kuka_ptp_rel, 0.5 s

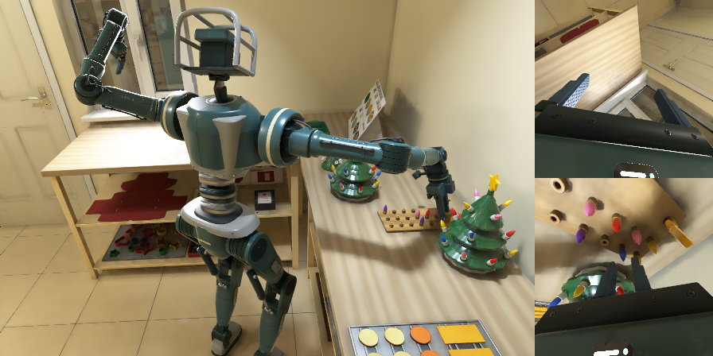R joints 82 84 -103 73 -106 70 -84, 363 -678 70, -6 -33 -94, 98 -17 0, 26. L joints 62 140 -24 102 88 -108 -32, 83 632 538, 5 64 -77, -2 77 64, 110. Torso joints 427. Base. Camera -808 -734 835, 71 49 -51, 54 -84 -5

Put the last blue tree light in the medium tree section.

R: PTP_REL {A1 -2.43, A2 -1.79, A3 -1.00, A4 -2.10, A5 0.65, A6 -2.77, A7 0.54}
